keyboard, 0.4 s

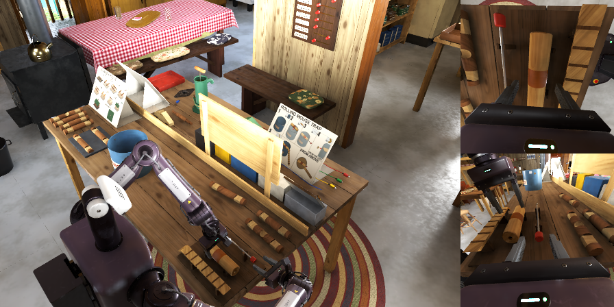R 109 1255 840, -64 31 70, 74 0 68, 50. L -71 1241 901, 12 99 12, -73 17 -66, 76. Base. Camera 1339, -1 63 78, 100 1 0

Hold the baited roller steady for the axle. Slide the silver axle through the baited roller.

R> a5 f9 w9 L> d3 f21 w1 q1
